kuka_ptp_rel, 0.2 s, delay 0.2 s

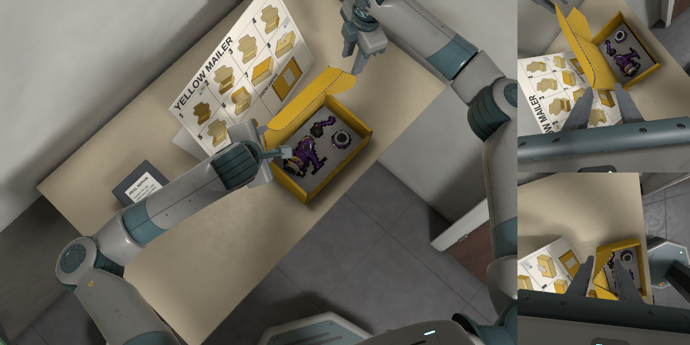R joints 75 25 -71 59 75 -93 -66, 761 -233 1069, -3 5 -100, -99 -13 3, 40. L joints 56 29 -66 118 45 -82 -12, 613 20 1089, 43 -35 -83, -90 -10 -43, 44. Torso joints 904. Base. Camera 137 150 2368, 30 -7 -95, -26 -96 -1

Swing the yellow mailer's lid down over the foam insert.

R: PTP_REL {A1 1.09, A2 -1.59, A3 -1.72, A4 -3.84, A5 2.07, A6 0.75, A7 -15.13}
R: GRIP(43.9)
L: PTP_REL {A1 1.67, A2 -2.01, A3 -0.73, A4 -5.47, A5 3.96, A6 -3.33, A7 -2.33}
